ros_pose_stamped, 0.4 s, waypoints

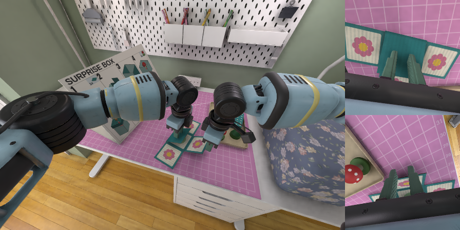R 472 -168 63, 0 0 -100, -79 61 0, 22. L 552 -60 45, 2 3 -100, 79 -61 0, 22. Base. Camera 240 -7 467, 70 -6 -71, -9 -100 0
right_pose: {position: {x: 0.4717, y: -0.1677, z: 0.0633}, orientation: {x: 0.443, y: -0.896, z: -0.001, w: 0.001}}
right_gripper: {position: 0.0220}
left_pose: {position: {x: 0.5515, y: -0.0598, z: 0.0449}, orientation: {x: -0.896, y: -0.443, z: -0.014, w: 0.008}}
left_gripper: {position: 0.0216}
base: {forward: 0.0000, left: 0.0000, turn_left: 0.000}

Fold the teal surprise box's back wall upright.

right_pose: {position: {x: 0.4590, y: -0.1838, z: 0.0383}, orientation: {x: 0.443, y: -0.896, z: -0.001, w: 0.001}}
left_pose: {position: {x: 0.5467, y: -0.0661, z: 0.0190}, orientation: {x: -0.897, y: -0.443, z: 0.000, w: 0.001}}
base: {forward: 0.0000, left: 0.0001, turn_left: 0.000}
